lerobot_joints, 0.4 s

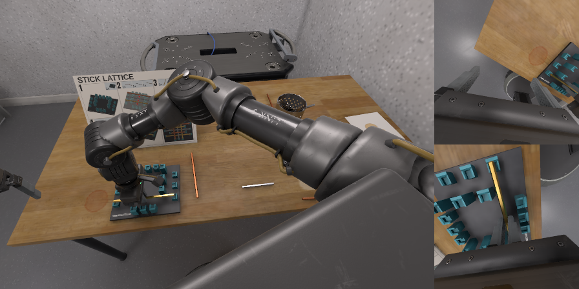R joints 84 -14 -113 74 -67 0 108, 465 73 38, 0 1 -100, -94 33 0, 8. L joints 96 47 -100 99 -84 3 141, 521 361 175, 0 0 -100, 0 -100 0, 110. Torso joints 735. Base. Head -26 52. Camera 118 -33 664, 55 -27 -79, -44 -90 0
{"right_j1.pos": 84.1, "right_j2.pos": -13.6, "right_j3.pos": -113.0, "right_j4.pos": 73.9, "right_j5.pos": -67.3, "right_j6.pos": 0.2, "right_j7.pos": 108.0, "right_grip.pos": 7, "left_j1.pos": 95.9, "left_j2.pos": 47.4, "left_j3.pos": -99.9, "left_j4.pos": 98.9, "left_j5.pos": -83.9, "left_j6.pos": 3.1, "left_j7.pos": 141.4, "left_grip.pos": 100, "t1.pos": 735.0, "forward.pos": 0.0, "left.pos": 0.0, "turn_left.pos": 0.0, "pan.pos": -26.0, "tilt.pos": 52.0}

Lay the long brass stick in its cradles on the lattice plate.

{"right_j1.pos": 82.8, "right_j2.pos": -14.2, "right_j3.pos": -113.8, "right_j4.pos": 72.1, "right_j5.pos": -66.6, "right_j6.pos": -0.1, "right_j7.pos": 106.9, "right_grip.pos": 0, "left_j1.pos": 95.9, "left_j2.pos": 47.4, "left_j3.pos": -100.0, "left_j4.pos": 98.8, "left_j5.pos": -83.9, "left_j6.pos": 3.1, "left_j7.pos": 141.3, "left_grip.pos": 100, "t1.pos": 735.1, "forward.pos": 0.0, "left.pos": 0.0, "turn_left.pos": 0.0, "pan.pos": -26.0, "tilt.pos": 52.0}
